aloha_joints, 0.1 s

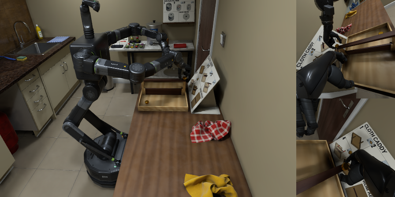R joints 79 6 -72 56 68 -59 5, 627 54 162, 0 0 -100, 74 68 0, 24, tips 15 22 124, 14 77 126, 6 44 74, -10 40 66, -22 40 59. L joints 96 57 -98 97 105 -51 -22, 499 216 189, 0 0 -100, -54 84 0, 69, tips 15 -5 125, 24 -89 125, 6 -89 125, -10 -41 66, -22 -39 60. Torso joints 333. Base. Camera 539 -1289 833, -11 84 -54, 99 11 -4
[1.671, 1.001, -1.708, 1.701, 1.840, -0.888, -0.391, 0.72, 0.015, -0.005, 0.125, 0.024, -0.089, 0.125, 0.006, -0.089, 0.125, -0.010, -0.041, 0.066, -0.022, -0.039, 0.060, 1.377, 0.100, -1.262, 0.971, 1.178, -1.037, 0.089, 0.25, 0.015, 0.022, 0.124, 0.014, 0.077, 0.126, 0.006, 0.044, 0.074, -0.010, 0.040, 0.066, -0.022, 0.040, 0.059, 0.333, 0.000, 0.000, 0.000]

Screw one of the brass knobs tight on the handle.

[1.672, 1.000, -1.709, 1.702, 1.839, -0.888, -0.389, 0.72, 0.015, -0.005, 0.125, 0.024, -0.089, 0.125, 0.006, -0.089, 0.125, -0.010, -0.041, 0.065, -0.021, -0.040, 0.059, 1.378, 0.100, -1.268, 0.978, 1.158, -1.041, 0.130, 0.08, 0.015, 0.022, 0.124, 0.016, 0.065, 0.125, 0.006, 0.043, 0.074, -0.010, 0.040, 0.066, -0.021, 0.040, 0.059, 0.333, 0.000, 0.000, -0.001]
